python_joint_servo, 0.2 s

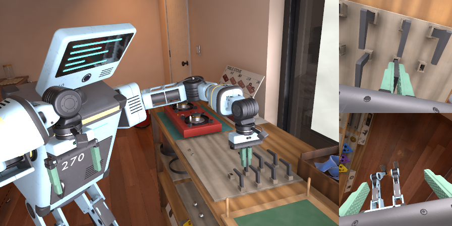R joints 137 45 -77 125 -61 103 -95, 352 -175 1108, 0 0 -100, 0 -100 0, 110. L joints -51 133 76 78 100 -82 -9, 602 343 956, 6 -5 -100, -62 -78 0, 8. Torso joints 404. Base. Camera 929 -491 1479, -59 74 -33, 79 60 -8
right.servo_j([2.394, 0.788, -1.338, 2.185, -1.073, 1.806, -1.655])
right.gripper.move(0.110)
left.servo_j([-0.897, 2.315, 1.322, 1.358, 1.742, -1.431, -0.164])
left.gripper.move(0.008)
torso.move(0.404)
base.move(0.000, 0.000, 0.000)

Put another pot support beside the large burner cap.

right.servo_j([2.394, 0.787, -1.337, 2.185, -1.073, 1.805, -1.654])
left.servo_j([-0.807, 2.261, 1.317, 1.415, 1.762, -1.508, -0.081])
left.gripper.move(0.000)
torso.move(0.405)
